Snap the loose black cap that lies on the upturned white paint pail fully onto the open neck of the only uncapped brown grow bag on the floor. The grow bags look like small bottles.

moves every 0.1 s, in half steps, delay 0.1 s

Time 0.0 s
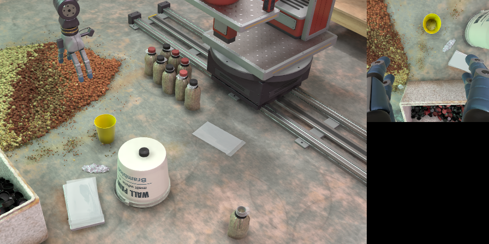C541 R410749614500600500564500424126t518426647i518574647m482574647r482426647e456607636

hold
B500503500
B500511500
B500522500
B500534500
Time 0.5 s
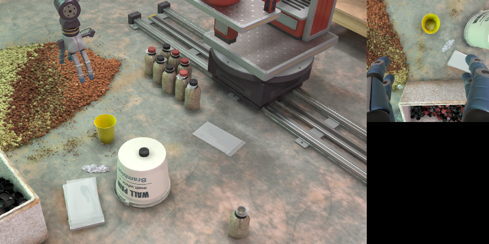C541 R411749612500600500564500423126t518426647i518574647m482574647r482426647e457607635

B499544500
B499553500
B500559500
B500565500
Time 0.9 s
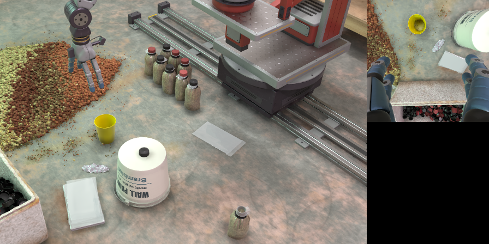C541 R424749597500600500564500423126t518426647i518574647m482574647r482426647e468607622

B499568500
B499570500
B499570500
B499568500
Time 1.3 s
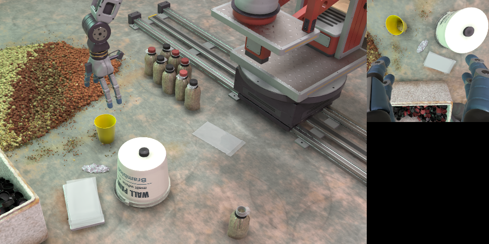C541 R442749576500600500564500423126t518426647i518574647m482574647r482426647e486607600

B499564500
B500557500
B500550500
B499541500
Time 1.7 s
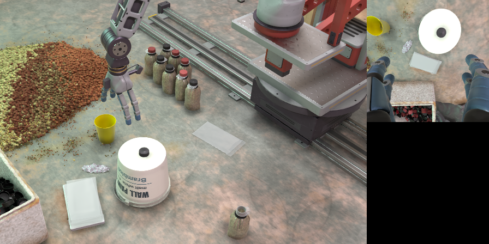C541 R459749556500600500564500423126t518426647i518574647m482574647r482426647e504607580

B499531500
B500520500
B500509500
hold
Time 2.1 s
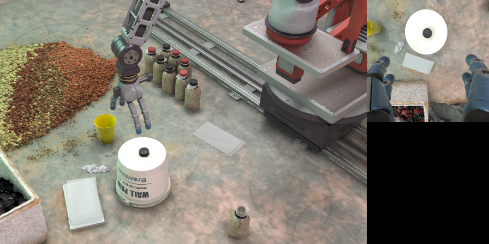C541 R467749547500600500564500423126t518426647i518574647m482574647r482426647e513607570

hold
hold
hold
R500502500t500501500i500499500m500499500r500501500
R502504502t500505500i500495500m500495500r500505500
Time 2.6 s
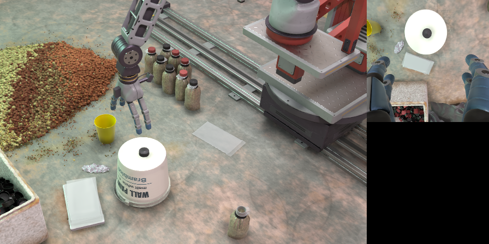C541 R467749548500600500564500423126t518426647i518574647m482574647r482426647e513607569

R504510503t500508500i500492500m500492500r500508500
R505514503t500510500i500490500m500490500r500510500
R505520505t500510500i500490500m500490500r500510500
R507522506t500508500i500490500m500490500r500510500
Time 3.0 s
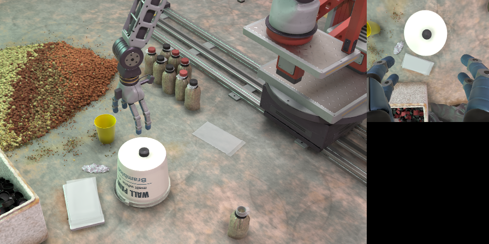C541 R468752548500600500564500423112t518436647i518564647m482564647r482436647e513608569

R507528507t500506500i500489500m500489500r500511500
R509530508t500505500i500489500m500489500r500511500
R509532508t500506500i500489500m500489500r500511500
R509532508t500507500i500489500m500489500r500511500
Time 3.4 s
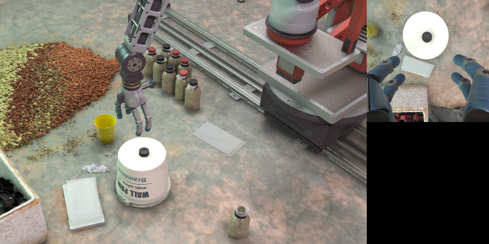C541 R469758550500600500564500424090t518445647i518551647m482551647r482449647e511611569

R508536510t500508500i500489500m500489500r500511500
R510538510t500508500i500489500m500489500r500511500
R510538510t500508500i500489500m500489500r500511500
R510540512t500508500i500495500m500495500r500505500
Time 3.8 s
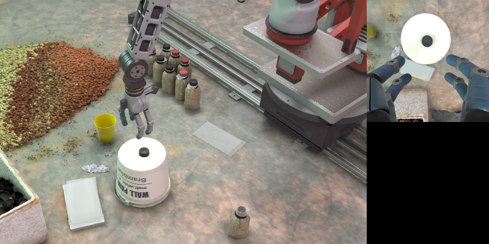C541 R471765551500600500564500424068t518454647i518538647m482538647r482462647e509616569

R510540512t500508500i500495500m500495500r500505500
R510540510t500509500
R511536508t500503500i500493499m500493499r500507499
R511534508t500515496i500476493m500476493r500524493
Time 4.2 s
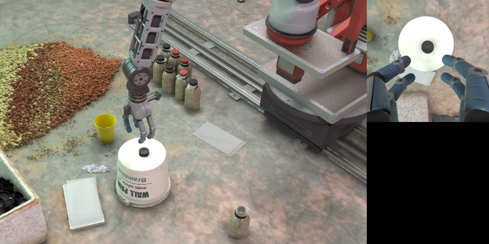C541 R473773554500600500564500423052t518465647i518532647m482532647r482468647e507622568

R511532508t500503500i500500499m500500499r500500499
R509532508t500502500i500506501m500506501r500494501
R507530506
R507526506
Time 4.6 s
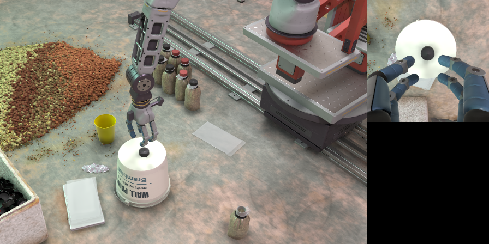C541 R475780555500600500564500423042t518470646i518528646m482528646r482472646e505628568

R505520505
R503516505
R502510502
R502506500
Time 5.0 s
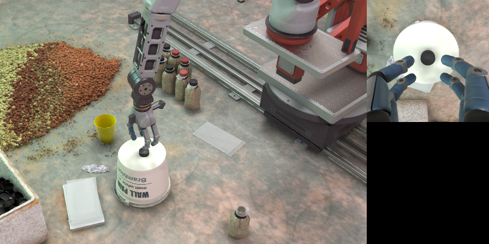C541 R476784556500600500564500423045t518469646i518531647m482531647r482469647e504631568

hold
R502502500
hold
hold
Rt500501500i500498500m500498500r500502500
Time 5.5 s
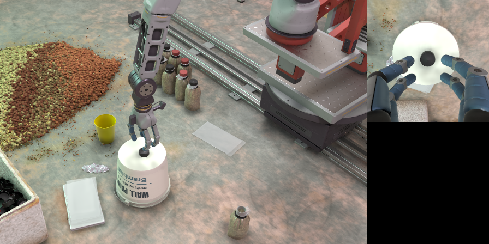C541 R477785556500600500564500423045t518469646i518531647m482531647r482469647e504632568

R498504500
R498510500t500510498i500485497m500485497r500515497
R500514500t500501500i500499500m500499500r500501500
R500514500t500503499i500495499m500495499r500505499
R500512500t500497501i500505501m500505501r500495501
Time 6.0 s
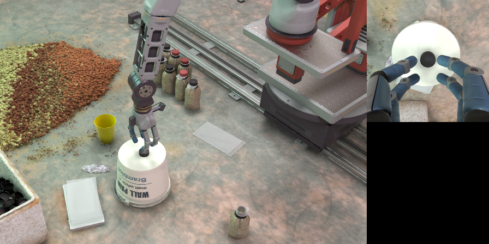C541 R476787556500600500564500423034t518474646i518524646m482524646r482476646e504634568

R500512500t500499501
R500512500i500503501m500503501r500497501
R500512500
R500510500
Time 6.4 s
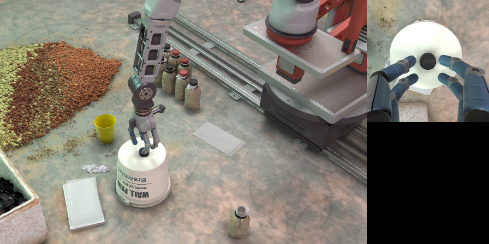C541 R476789556500600500564500423038t518473647i518527646m482527646r482473646e503636568

R500510500
R498510498
R498510498
R500510500
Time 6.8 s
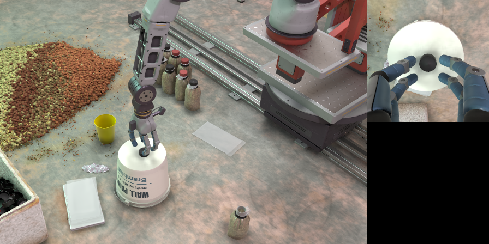C541 R476791556500600500564500423039t518473647i518527647m482527647r482473647e503638568

R500512502
R500512500
R500512498
R500512500
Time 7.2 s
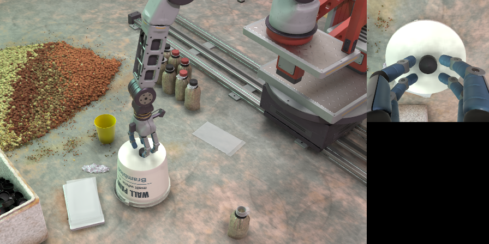C541 R476794556500600500564500423039t518473647i518527647m482527647r482473647e503641568

R500512502
R500510502
R500506500
R500504500
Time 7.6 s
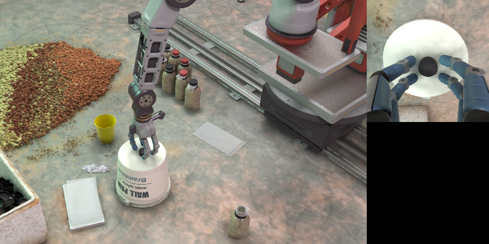C541 R476796556500600500564500423039t518473647i518527647m482527647r482473647e503643568

R498502500
hold
R498502500
R500502500
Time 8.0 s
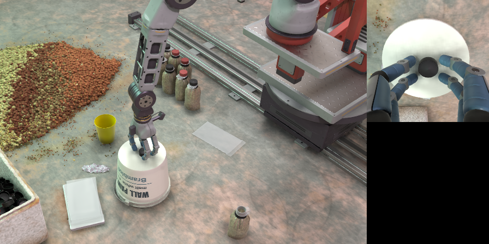C541 R476797556500600500564500423039t518473647i518527647m482527647r482473647e503644568

hold
R502500500
R500502498
R500504498
R500504500
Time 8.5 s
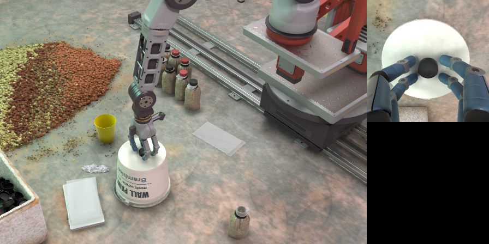C541 R476797556500600500564500423039t518473647i518527647m482527647r482473647e503644568

hold
R500502500
hold
R500500500
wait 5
Rt500501500i500499500m500499500r500501500
R500500502t500504500i500496500m500496500r500504500
Rt500505500i500495500m500495500r500505500
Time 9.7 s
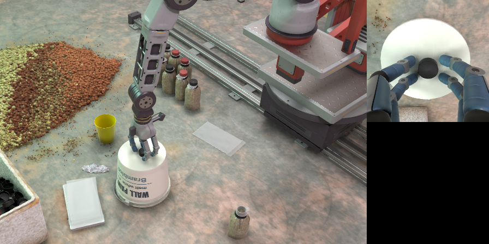C541 R476797556500600500564500423038t518473647i518527647m482527647r482473647e503644568

Rt500505500i500495500m500495500r500505500
Rt500505500i500495500m500495500r500505500
Rt500505500i500495500m500495500r500505500
Rt500505500i500495500m500495500r500505500
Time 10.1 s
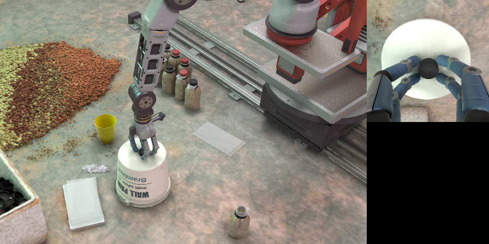C541 R476797556500600500564500423025t518480647i518521647m482521647r482479647e502644568

Rt500505500i500495500m500495500r500505500
Rt500500499i500499500m500499500r500505500
R500500500t500506498i500491497m500491497r500509497
Rt500515494i500479491m500479491r500520491
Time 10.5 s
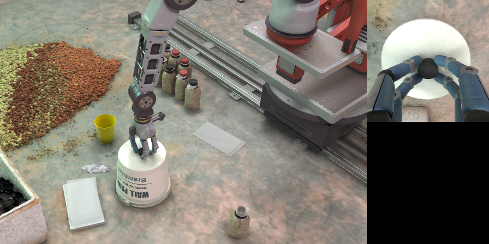C541 R476797556500600500564500424020t518482647i518519647m482519647r482482647e502644568

Rt500521490i500470485m500470485r500528485
Rt500513494i500479490m500480491r500521490
hold
hold
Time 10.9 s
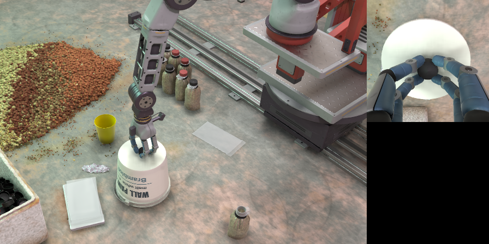C541 R476797556500600500564500423012t520488645i518516645m482513645r482485645e502644568

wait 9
R500498500
R500496500
R500492500
R500488500
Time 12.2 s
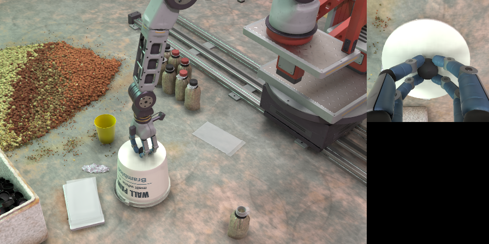C541 R476797556500600500564500423012t520488645i518516645m482513645r482485645e503644568

R500484498
R502482498
R505480497
R507478495
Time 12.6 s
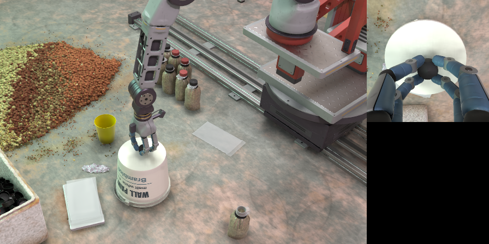C541 R477793556500600500564500423012t520488645i518516645m482513645r482485645e503640568

R509478494
R514478493
R517478489
R521480486
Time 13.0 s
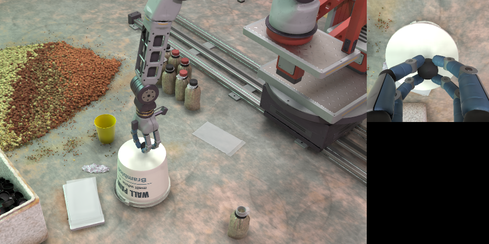C541 R479789555500600500564500424012t520488645i518516645m482513645r482485645e504636567

R528484483
R533486480
R537488477
R544490474
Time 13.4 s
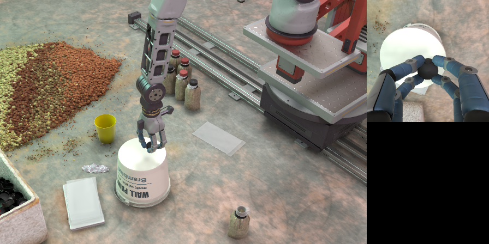C541 R485785551500600500564500423012t520488645i518516645m482513645r482485645e507632563

R551494470
R558498465
R565502462
R568504459
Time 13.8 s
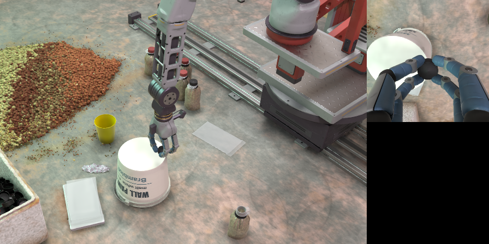C541 R496784544500600500564500423012t520488645i518516645m482513645r482485645e512629556

R574508458
R576510456
R579512455
R581514453
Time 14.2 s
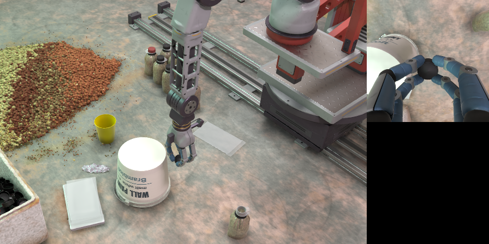C541 R511786535500600500564500423012t520488645i518516645m482513645r482485645e520629545

R581514451
R577514452
R572514456
R565516460
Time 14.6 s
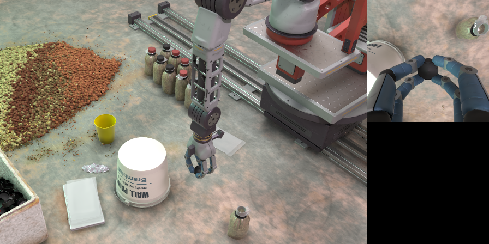C541 R529789524500600500564500423012t520488645i518516645m482513645r482485645e534632529

R556514465
R545510470
R531506480
R519506488
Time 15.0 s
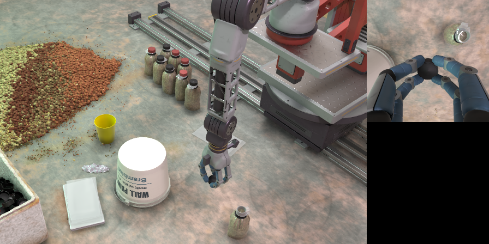C541 R538792518500600500564500423012t520488645i518516645m482513645r482485645e541634524

R509504494
hold
hold
hold
